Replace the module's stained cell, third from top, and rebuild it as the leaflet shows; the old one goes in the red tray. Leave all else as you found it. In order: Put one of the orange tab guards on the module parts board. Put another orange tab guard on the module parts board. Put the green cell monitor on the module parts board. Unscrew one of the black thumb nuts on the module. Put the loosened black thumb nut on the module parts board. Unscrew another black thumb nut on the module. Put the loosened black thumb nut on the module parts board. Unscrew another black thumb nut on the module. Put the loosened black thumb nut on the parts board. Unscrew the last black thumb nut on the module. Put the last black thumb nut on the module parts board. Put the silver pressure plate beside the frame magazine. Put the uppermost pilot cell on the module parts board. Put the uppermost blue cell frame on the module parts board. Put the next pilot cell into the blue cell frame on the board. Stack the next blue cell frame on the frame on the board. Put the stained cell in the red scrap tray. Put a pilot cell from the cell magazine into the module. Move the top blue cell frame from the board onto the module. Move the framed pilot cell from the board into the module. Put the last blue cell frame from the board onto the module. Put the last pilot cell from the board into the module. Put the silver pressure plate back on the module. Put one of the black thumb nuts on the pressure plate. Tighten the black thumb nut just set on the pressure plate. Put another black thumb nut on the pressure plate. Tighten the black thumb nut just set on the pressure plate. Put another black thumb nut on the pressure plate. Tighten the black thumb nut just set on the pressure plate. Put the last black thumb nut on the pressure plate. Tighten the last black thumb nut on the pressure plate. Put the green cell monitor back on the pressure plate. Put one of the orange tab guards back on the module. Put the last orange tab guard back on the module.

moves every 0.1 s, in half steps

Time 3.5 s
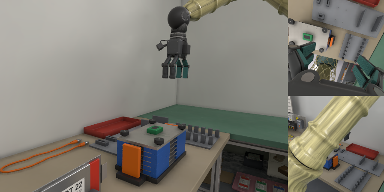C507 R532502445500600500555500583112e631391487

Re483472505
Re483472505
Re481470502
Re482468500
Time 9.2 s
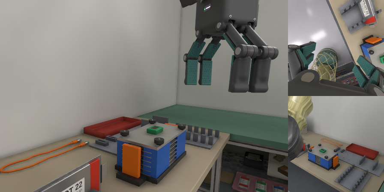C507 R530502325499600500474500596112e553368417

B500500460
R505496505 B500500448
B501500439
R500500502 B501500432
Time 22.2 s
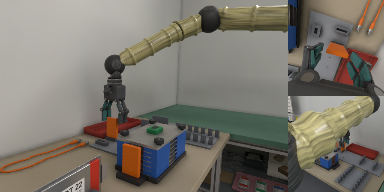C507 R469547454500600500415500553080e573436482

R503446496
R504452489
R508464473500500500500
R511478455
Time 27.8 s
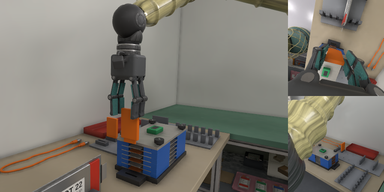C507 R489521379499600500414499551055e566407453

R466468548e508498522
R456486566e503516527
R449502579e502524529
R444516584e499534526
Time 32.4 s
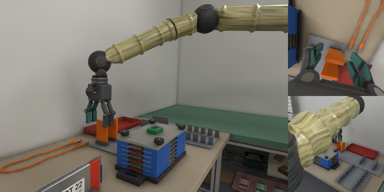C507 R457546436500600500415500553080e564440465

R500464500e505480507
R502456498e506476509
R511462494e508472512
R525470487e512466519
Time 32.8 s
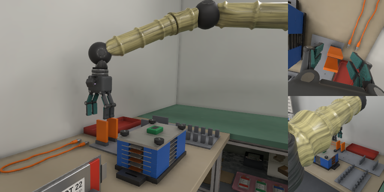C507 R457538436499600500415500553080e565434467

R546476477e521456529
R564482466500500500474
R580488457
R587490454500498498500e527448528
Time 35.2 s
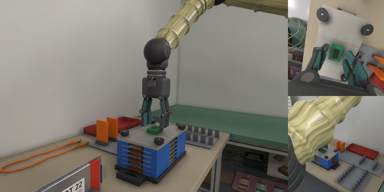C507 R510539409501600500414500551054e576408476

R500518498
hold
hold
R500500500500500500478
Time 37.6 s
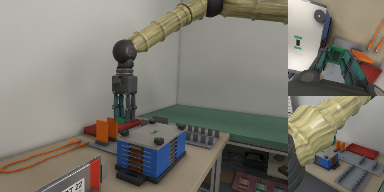C507 R482539425501600500415501553037e573420477

R484582509e480556488
R489574504e484550489
R491558504e487542491
R495540503500500500500
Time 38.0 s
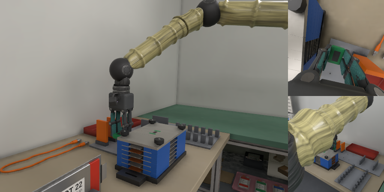C507 R479554426500600500415500553037e569431474

R498524502
hold
hold
hold
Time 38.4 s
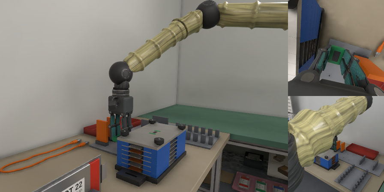C507 R479556426500600500415500553037e568433474

R500500500
hold
hold
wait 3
R504500503
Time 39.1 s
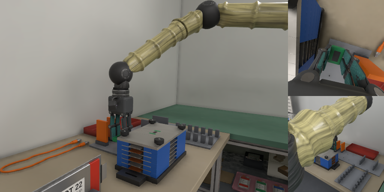C507 R479556426501600500415501553037e568434474

R505500507
R506500509
R506500509
R506502509
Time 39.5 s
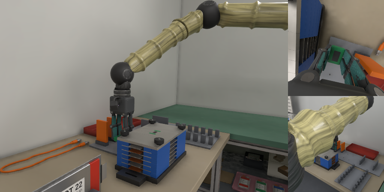C507 R480557428501600500415501553037e569433475

R504504509
R504504509
R504504509
R505504507
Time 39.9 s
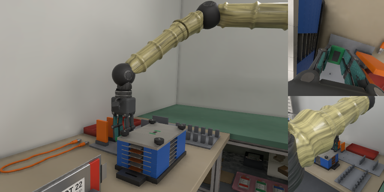C507 R481558430501600500415501553037e570433476

R507504507
R507504507
R504504509
R505506507502500500500
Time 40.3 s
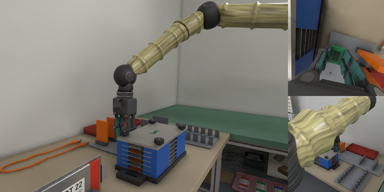C507 R482559432500600500415500553037e570433478

R504510503
R502510500
R500510500
R500510500
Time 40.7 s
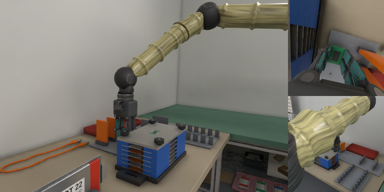C507 R483561432500600501415500553037e570434477

R500512500
R500512500
R500510498
Re503506505
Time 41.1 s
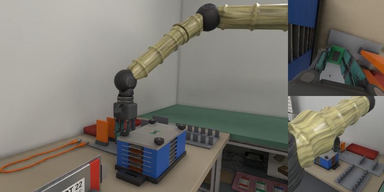C507 R483563433500600501415500553037e570436477

hold
hold
R500502500500500500515
hold
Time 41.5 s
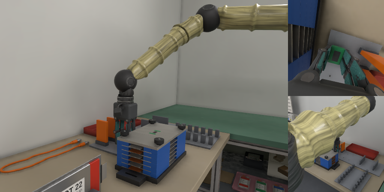C507 R483563432500600500415500553038e570436477

hold
R500500500
R500496500
R500488498
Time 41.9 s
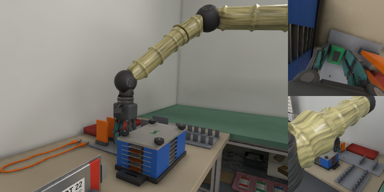C507 R483564433500600500415500553052e570436477

R500476498
R502454500500502500500
R506432501500504500500e516452513
R510412500500510500500e524442521
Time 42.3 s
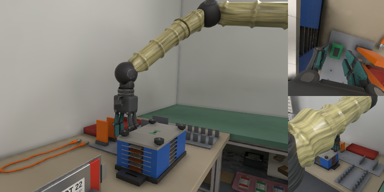C507 R483556433500600500416500554052e572429479

R514406501500514500488
R514410503500514500500
R518424502500516498500
R524444501498522498500e523456515
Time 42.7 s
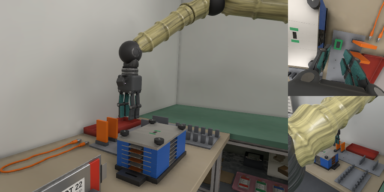C507 R487535433499600501423499563040e577415482

R532464502498532498500e523464517
R546486505500544500500e522464513
R556500505500554500500e522462511
R560508506500558498500e521464508
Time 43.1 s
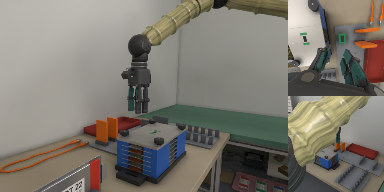C507 R496531434499600500447499585040e582407485

R558510506500556498500
R548512506500546500500
R536508503500536500500
R526506503500524498500
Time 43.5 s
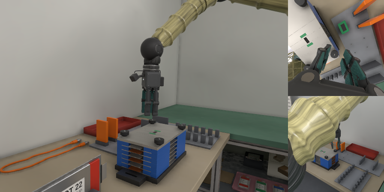C507 R507533435499600500480500598040e586399485

R516504501500514498500
hold
hold
hold
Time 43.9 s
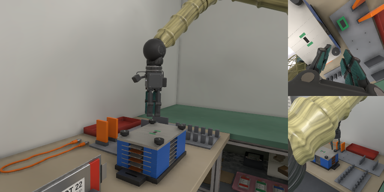C507 R509534436500600500486500599040e586398485

hold
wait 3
R500508498
R502518498498500500500e498516508
R502528498e494522507
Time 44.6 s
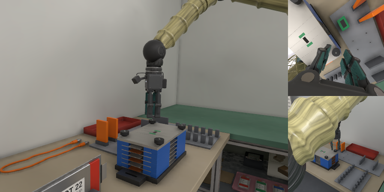C507 R509535435500600500486500599040e585400485

R500534500e490522500
R500528500e491514496
R500516498e494510499
R500506498
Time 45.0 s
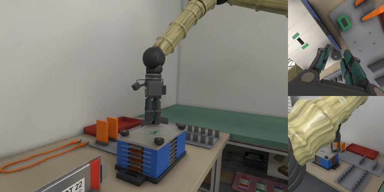C507 R509542435500600500486501599040e583404485

hold
hold
R500498500500500500481
hold
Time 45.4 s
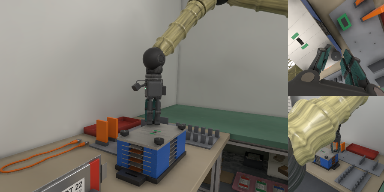C507 R509542436500600499486501599038e583404485

hold
hold
hold
R500500498500500500495
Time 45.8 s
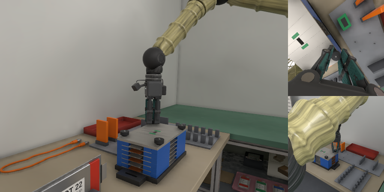C507 R509542436500600500486501599024e583404485

hold
hold
R500500498500454502500
R500500498500408502500e510528531
R500500498500392500500
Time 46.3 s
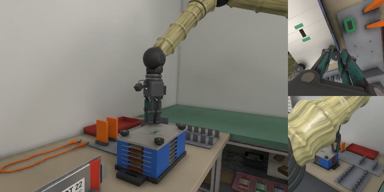C507 R509542436500600500464500593024e584406488

R500500498500392500500e510532531
R501500496498394500500
R500500498498398500500e510532529
R500500498498432500500
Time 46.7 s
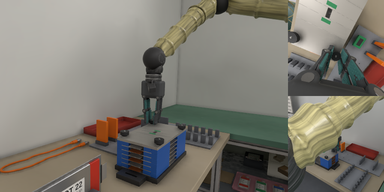C507 R509542436500600500408500538024e586413494

R500500498498474500500
hold
hold
R500500498500500500510
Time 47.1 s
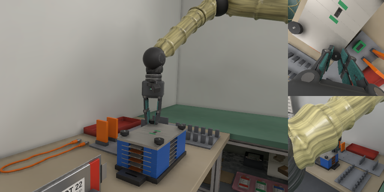C507 R509542436500600500402500518024e587414495

hold
hold
hold
R502500500
R508500500
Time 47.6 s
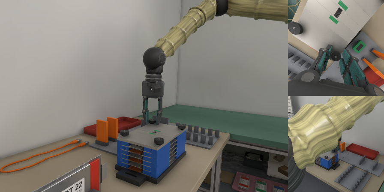C507 R509542435500600500402500518034e587414495

R508500489
R502498470
R492498462
R485498472e486510487
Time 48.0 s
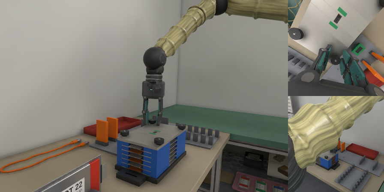C507 R509542432499600500402499518035e585413492

R484498501
R494500529
R503502547
R505500554
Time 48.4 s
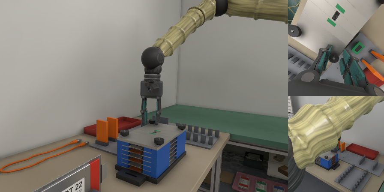C507 R508542435500600500402500518035e586414494

R510500543
R516500524e520500522
R517500497e510498510
R508500471e492494488
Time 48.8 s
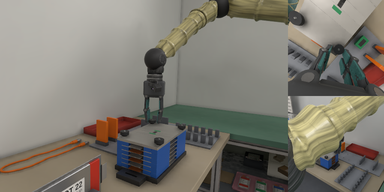C507 R511542440500600500402500518035e590414498

R497498453
R493496443
R492496451
R485498474498498500500
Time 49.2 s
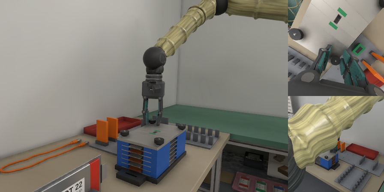C507 R509542431500600500402500518035e585413492

R484498501
R492500527e509510516
R503500544e521506529
R505500554e526504534
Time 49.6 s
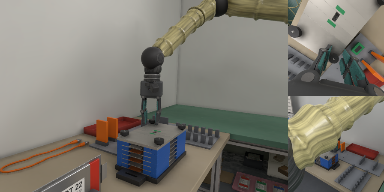C507 R508541435500600499402501518035e586415494

R509500545
R517500526
R517500497
R508500471
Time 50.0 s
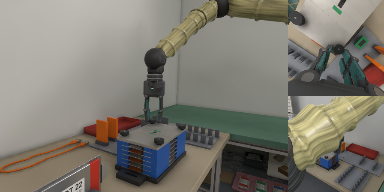C507 R510542440500600499402500518035e590414498

R497498453
R495498444e475500470
R491498453e479504475
R485498474e485508485
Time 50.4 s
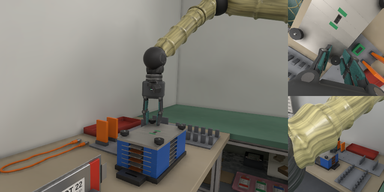C507 R509542432499600500402500518035e585413492

R484498501e495510497
R492500527e509506514
R503500546e519504526
R505500554e524502531
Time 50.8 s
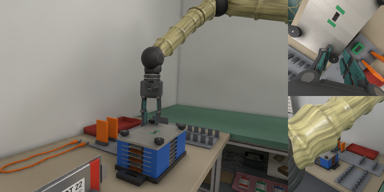C507 R508541433501600499402501518035e586415494

R509500545e523500527
R518500524e519494518
R517500497e507490504
R508498471e491492486
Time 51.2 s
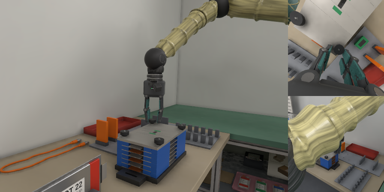C507 R510542440500600499402500518035e590414498

R497498453e479494473
R495498444e474498468
R492498451e477502473
R485498474e483508482
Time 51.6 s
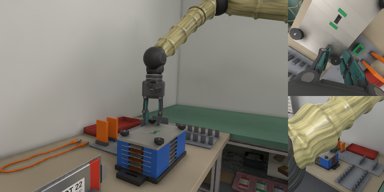C507 R509542431500600500402500518035e585413492

R484498501e495510497
R492500527e509506514
R503500546e519504526
R505500554e524502531
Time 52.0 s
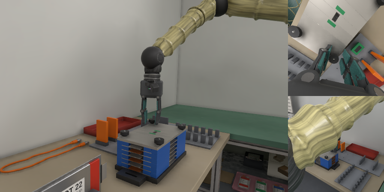C507 R508541435500600499402501518035e586415494

R509500545e523500527
R517500526e519494518
R516500499e507494506
R508500471
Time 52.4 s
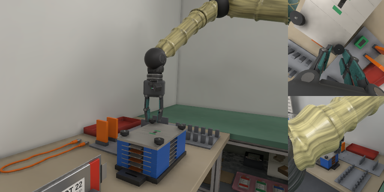C507 R511541441500600499402500518035e590414499

R497498453
R495498444
R492498451
R485498474e483508482
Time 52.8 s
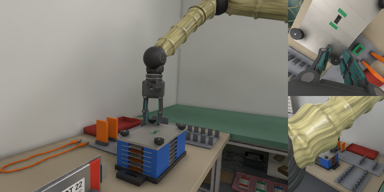C507 R509541431500600500402500518035e585413492

R484498501e496510499
R492500529e509510516
R503500546e519504526
R505500554e524504531
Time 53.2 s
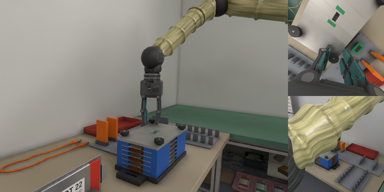C507 R508541435500600499402501518035e586414495

R509502545
R517502526
R516500499
R508498469
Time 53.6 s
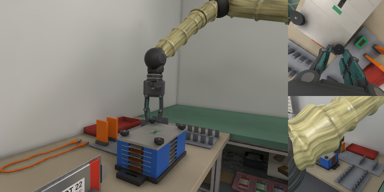C507 R511541441500600499402500518035e590414499

R497498453
R495498444e475500470
R491498453e479504475
R483498474e483508482
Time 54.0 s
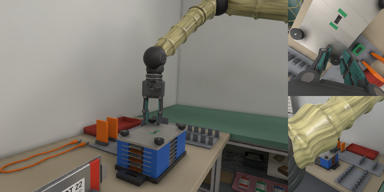C507 R509541431500600500402500518034e585413493

R484498501
R494500529
R503500546
R506500552
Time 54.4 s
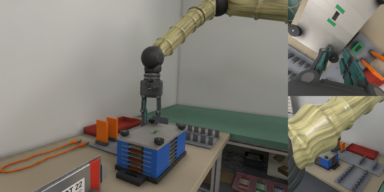C507 R507541434500600499402500518035e586414494

R503500544e521504527
R499500524e513504517
R498500510e505500505
Re502498500
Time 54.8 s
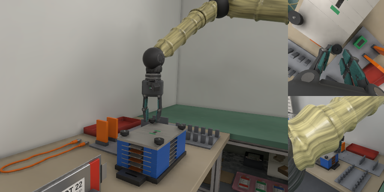C507 R509541441500600499402501517035e589415498

hold
hold
R509498498
R518498491
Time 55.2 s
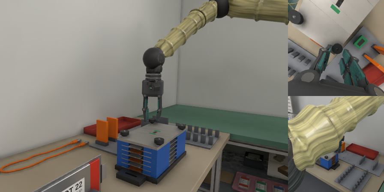C507 R509541441500600499402500517035e590414498

R511498474
R499498457e482496478
R494500448e475502472
R492498449e475500470
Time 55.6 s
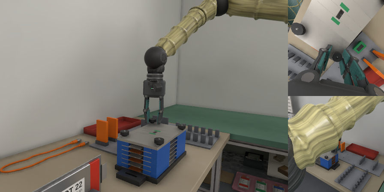C507 R509541434499600500402500518035e587413494

R486498469e482506480
R481498494e491508492
R489500522e506508511
R503502537e516504522
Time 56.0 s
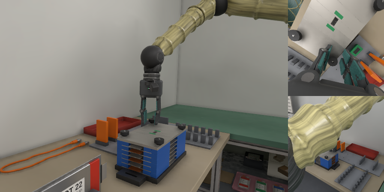C507 R507541432500600499402500518035e585414493

R509500528e515498517
R509500508e508500510
R507500497e504498503
R504500499
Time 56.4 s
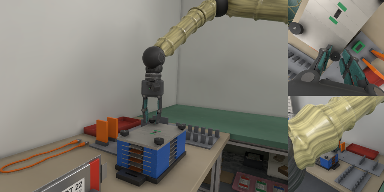C507 R509541435500600499402500518034e587414495

hold
R500498502500500500487
R500500500
hold
